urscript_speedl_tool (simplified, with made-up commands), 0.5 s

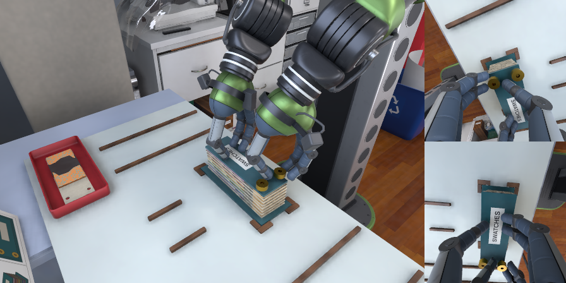R 26 351 449, 0 100 0, 69 0 72, 20, tips 0 -19 145, 12 18 146, -12 18 146. L 104 349 380, 1 100 0, -98 1 -20, 22, tips 0 20 145, 12 -19 147, -12 -18 146. Base. Camera 446, -2 60 80, 100 3 0

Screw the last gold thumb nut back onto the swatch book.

right: speedl(in_tool([0.000, 0.000, 0.000, 0.00, 0.00, 0.00]), a=5)
right: rq_move(210)
right: set_thumb([0.000, 0.000, 0.000])
right: set_index([0.000, 0.000, 0.000])
right: set_middle([0.000, 0.001, 0.002])
left: speedl(in_tool([-0.001, 0.000, 0.000, 0.00, -0.01, 0.02]), a=5)
left: rq_move(237)
left: set_thumb([0.000, -0.009, 0.000])
left: set_index([0.000, 0.011, -0.002])
left: set_middle([0.000, 0.009, 0.000])
set_base([0.000, 0.000, 0.000])
